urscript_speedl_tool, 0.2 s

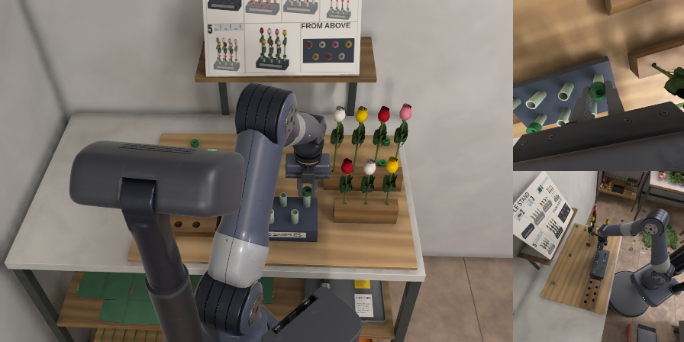R 81 1095 976, 0 100 0, 100 0 -6, 23. Base. Camera 2014, -3 72 69, 100 5 0

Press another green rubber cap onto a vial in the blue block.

speedl(in_tool([0.001, 0.001, 0.006, 0.00, 0.00, 0.00]), a=5)
rq_move(254)
set_base([0.000, 0.000, 0.00])
